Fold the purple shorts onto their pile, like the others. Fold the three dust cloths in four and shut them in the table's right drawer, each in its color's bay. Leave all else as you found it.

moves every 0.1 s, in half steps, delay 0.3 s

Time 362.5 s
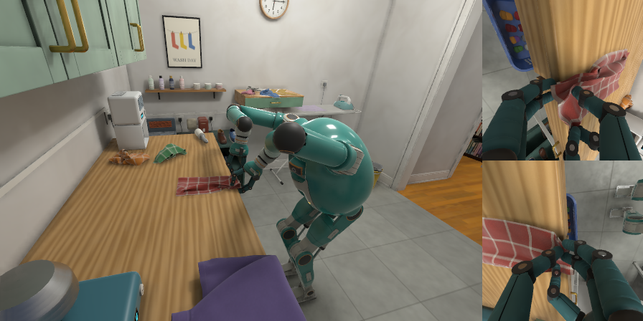C527 R494630477483597483595521522000t500493645i512507647m488504647e491578561 L498639461436577495423436495022t500521646i512482647m488482646e535556399

Lm500506500
L502498500m500506500
L502498500m500506500
L502498500m500506500
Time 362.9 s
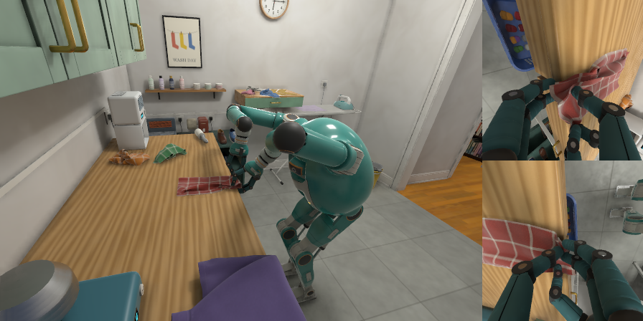C527 R494630477483597483595521522000t500493645i512507647m488504647e491578561 L498639461436577495423436495021t500521646i512481647m488486647e535556399

Lm500506500
Lm500506500
Lt500496499i500502500m500503499
L498502500t500492498i500505499m500505497
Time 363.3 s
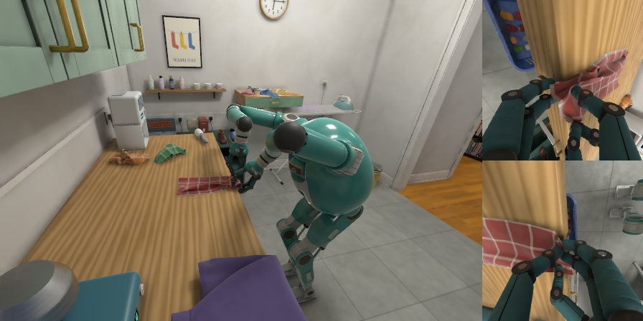C527 R494630477483597483595521522000t500493645i512507647m488504647e491578561 L499639461436577495423436495018t500521646i512481647m488493647e535555399

Lm500506497
Li500504499
Lt500495498
L498502500m500507497
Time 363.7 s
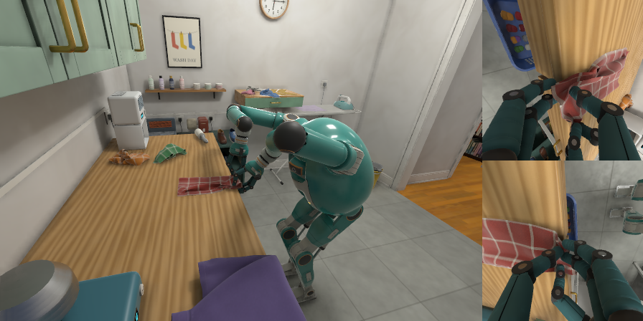C527 R495630477483597483595521522000t500493645i512507647m488504647e491578561 L499639461436577496423436495012t500518645i512483646m488495647e535555399

hold
Li500501500
L500500500
L502498500
L504496501
L504494501
L504492503t500496499
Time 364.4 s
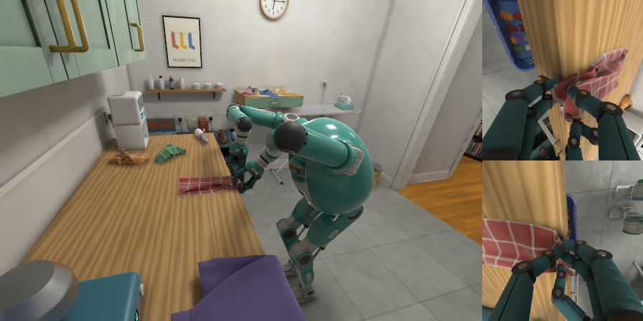C527 R495630477483597483595521522000t500493645i512507647m488504647e491578561 L499638461436577495423436495008t500516644i512487646m488495647e535555399

L504490503t500496499i500501500m500504499
L502490500t500495498i500502499m500504498
Lt500494498i500503499m500505498
Li500503499m500506498
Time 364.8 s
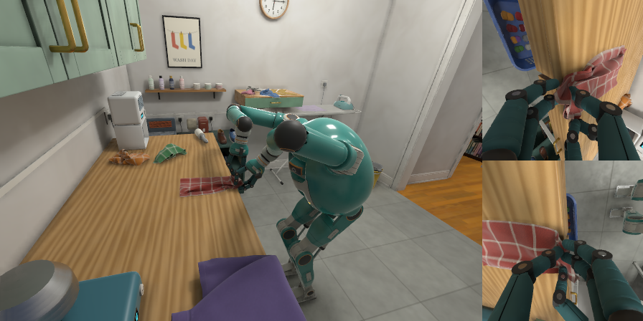C527 R494630477483597483595521522000t500493645i512507647m488504647e491578561 L500637461436577495423436495005t500515644i512487646m488499646e536554399

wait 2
Lt500494498
Li500501500
Lm500507497
Li500501500
Li500501500
hold
R504500501500498502500 L502498500
R510498502499498504500 L508492501503502496500
R513496505499496506500 L512486502503502494500t500494498
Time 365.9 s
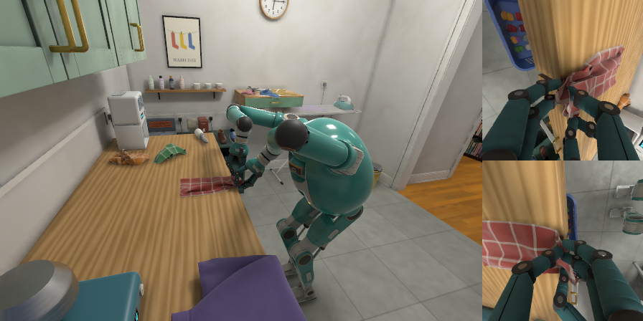C527 R494630477483597483595521522000t500493645i512507647m488504647e491578561 L500636461436577495423436495001t500513644i512491645m488499646e536554399

R519494506499494508500 L514482501503500493500
R521492506499494508500 L516480503506502491500i500501500
R523490506498494510500 L518478503506502491500m500508497
R525488507498494510500 L520478502504502489500t500494498e523478488
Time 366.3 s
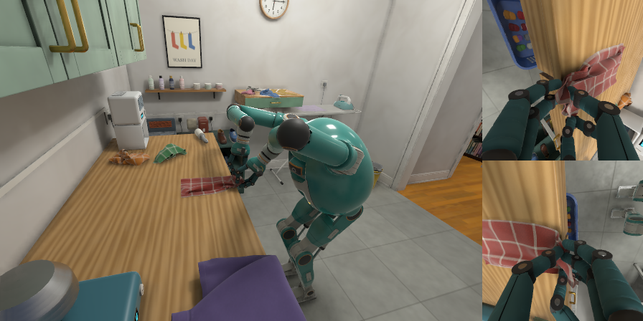C527 R496630478480596482594524523000t500493645i512507647m488504647e491577561 L502634462438578497422438494000t500512644i512491645m488499646e538553398

R527486507499494508500 L522476504504500489500e522476490
R527486509499494508500 L523476506506500491500i500501500e520482492
R527484509499494508500 L523476506506500491500t500493497
R527480509497492507500 L523476506506500491500
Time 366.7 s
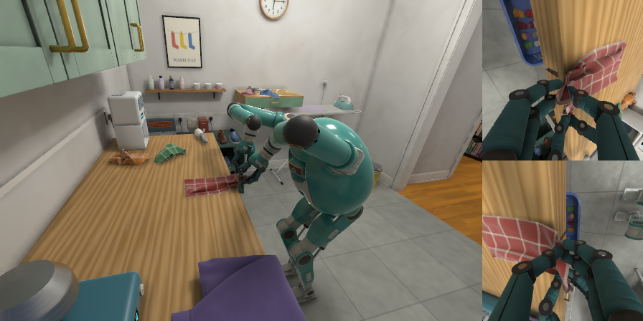C527 R501627479474594479591531527000t500493645i512507647m488504647e492575562 L506630462444583501417444493000t500512644i512491645m488499647e542549394

R527478509497492507500 L522476504504500491500t500493498
R525478509499494506500 L522478504504500491500i500501499
R521480506499496506500 L521480506503500493500
R519480506499496506500 L519482506503500493500i500502500
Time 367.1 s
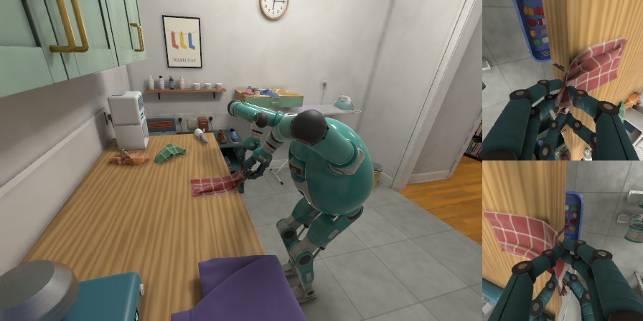C527 R508623481469592475587538532000t500493645i512507647m488504647e493571562 L512624464450587505413451491000t500512644i512492645m488499647e548545392

R517482505499496504500 L516484503503500494500i500501500
R511488504500496502500 L510488502503500496500t500493497
hold
hold
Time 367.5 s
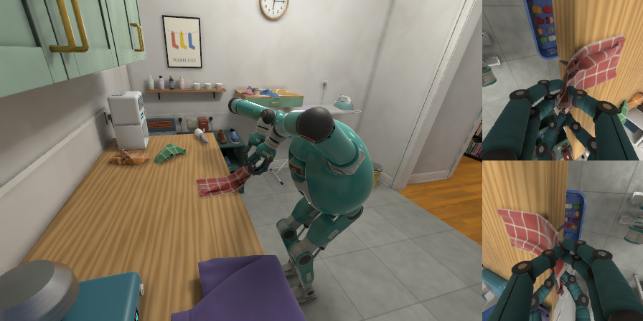C527 R512619482466590473584542534000t500493645i512507647m488504647e493568562 L516620465455589507411456490000t500511645i512493644m488498648e550543391

hold
R500490498501500496500 L501490496499500496500
R503478494503500493500 L501478494500500492500
R503472493504500491500 L501472492502500488500e520492490
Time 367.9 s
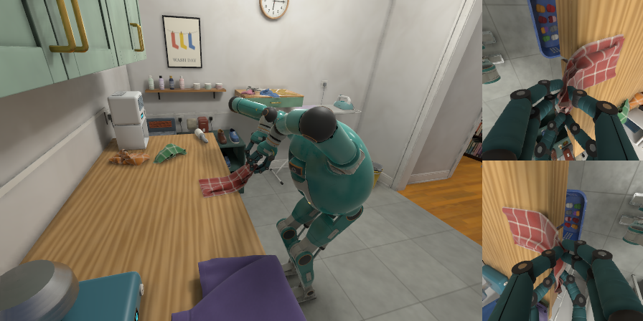C527 R513617483466590473583543535000t500493645i512507647m488504647e494567562 L517618465456590508410457489000t500511645i512493645m488498648e551543390

R503472493504500489500 L501472492503500486500
R501474494507500487500 L501472494501498486500
R499476496507500485500 L499476496501498486500
R489482496507500485500 L491482496501500484500
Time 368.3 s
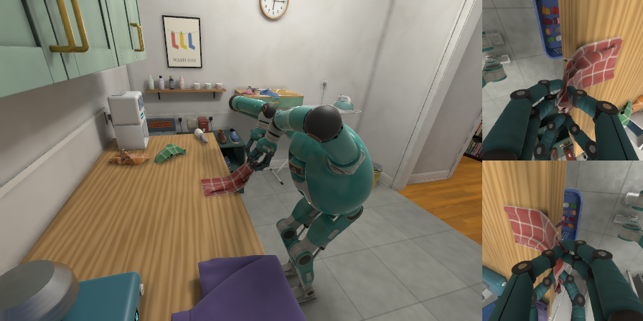C527 R514612482471592474586537536000t500493645i512507647m488504647e494565562 L518614464463592508407464489000t500511645i512493645m488498648e553541388

R476488496507500483500 L478488496501500482500
R457492492507500483500e497508504 L461492493502500480500
R439494488505500483500e498508500 L447494490502500480500
R435496488507500483500 L441498487503500482500
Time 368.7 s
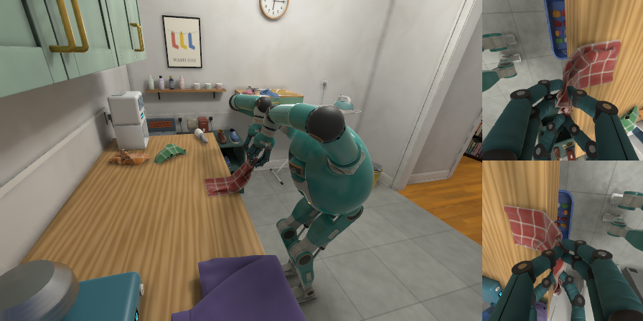C527 R513608481482596479589525538000t500493645i512507647m488504647e494564560 L517609463474596509404475488000t500511645i512493645m488498648e555541387

R441500489507500483500 L443500489503500482500
R447506488507500483500 L447504490501500482500
R449510490507500485500 L451508491501500484500
R453514491507500487500 L455512491501500484500e471516523
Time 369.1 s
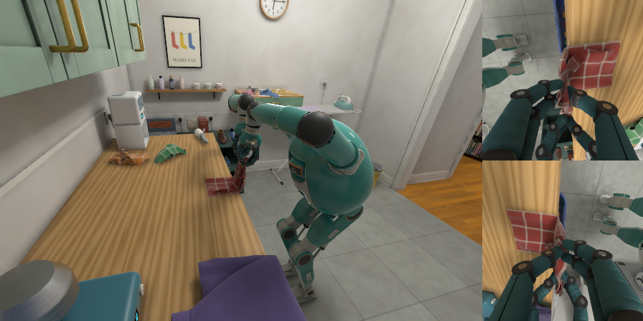C527 R501607479495599485592510539000t500493645i512507647m488504647e494566560 L505608461489599511401490488000t500511645i512493645m488498648e549546389

R457516492507502487500 L459514492501500484500e471518523
R463516493505502487500 L463516493503500486500e474518521
R467516494504500489500 L467516494502500488500e476518520
R471516494504500491500 L471514494500500490500
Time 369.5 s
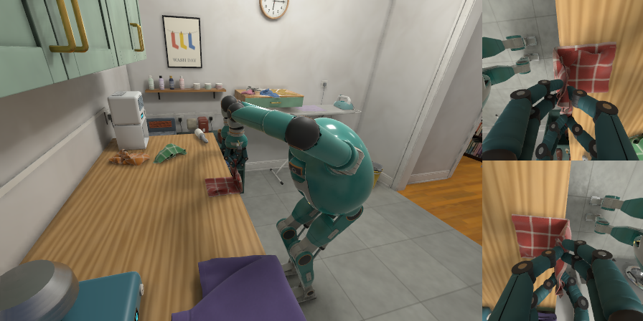C527 R490609476508599490592497539000t500493645i512507647m488504647e492570555 L495610459502599512401504488000t500511645i512493645m488498648e542550393

R474514495503500493500 L476514496501498492500
R486508497 L486510497501498496500
hold
R500498500
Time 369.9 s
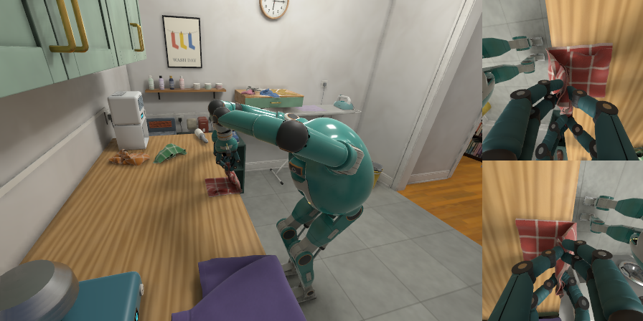C527 R483612475517598493591487538000t500493645i512507647m488504647e491573550 L488614458512598513402513488000t500511645i512493645m488498648e537554398

hold
hold
hold
R492506499502500498500 L493504497500500498500
